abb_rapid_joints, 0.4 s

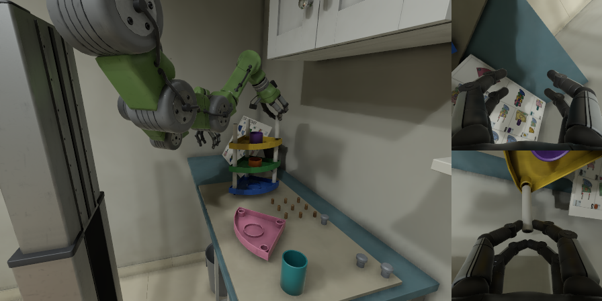R joints -48 34 33 57 126 105 84, 606 244 349, 65 17 -74, -26 97 0, 10, tips 19 -11 145, 18 15 146, -18 6 142, -18 -4 142. L joints 51 -5 35 93 125 145 24, 357 527 168, 16 14 -98, -66 75 0, 66, tips 18 41 147, 18 -41 147, -18 -41 147, -18 41 147. Torso joints 848. Base. Camera 147 -586 478, 25 92 -29, 96 -26 0
T_ROB_R: MoveAbsJ [-47.5,33.6,32.7,57.2,126.0,104.6,84.0], vmax, fine, tool0;
T_ROB_R: g_MoveTo 9.8;
T_ROB_R: Set_thumb [18.5,-11.1,145.3];
T_ROB_R: Set_index [18.4,14.7,145.7];
T_ROB_R: Set_middle [-18.4,6.0,142.3];
T_ROB_R: Set_ring [-18.4,-3.5,142.2];
T_ROB_L: MoveAbsJ [51.2,-5.0,35.0,93.1,124.8,144.6,23.8], vmax, fine, tool0;
T_ROB_L: g_MoveTo 66.2;
T_ROB_L: Set_thumb [18.5,41.3,146.7];
T_ROB_L: Set_index [18.4,-40.9,146.6];
T_ROB_L: Set_middle [-18.4,-40.9,146.7];
T_ROB_L: Set_ring [-18.4,40.6,146.7];
Set_torso [847.5];
Set_base [0.0,0.0,0.0];

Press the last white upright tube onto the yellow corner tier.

T_ROB_R: MoveAbsJ [-47.3,33.7,31.7,56.8,126.8,103.6,84.7], vmax, fine, tool0;
T_ROB_R: g_MoveTo 0.0;
T_ROB_R: Set_thumb [18.5,15.3,129.8];
T_ROB_R: Set_index [18.4,-24.3,121.7];
T_ROB_R: Set_middle [-18.4,-22.8,123.0];
T_ROB_R: Set_ring [-18.4,25.3,122.8];
T_ROB_L: Set_thumb [18.5,41.1,146.7];
T_ROB_L: Set_index [18.4,-40.9,146.9];
T_ROB_L: Set_middle [-18.4,-41.3,146.8];
T_ROB_L: Set_ring [-18.4,41.0,146.7];
Set_base [0.1,-0.1,0.0];
